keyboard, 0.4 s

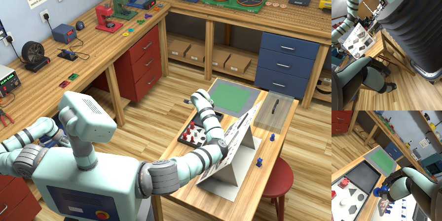R 144 1148 1170, 0 100 0, 58 0 81, 14, tips 13 27 105, 18 53 105, 3 54 106. L -528 1208 981, 0 100 0, -97 0 23, 26, tips 12 -20 105, 18 -59 106, 4 -58 105. Base. Camera 1320, -4 69 72, 100 6 0

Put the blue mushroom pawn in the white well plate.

R> a2 f88 w6 x14
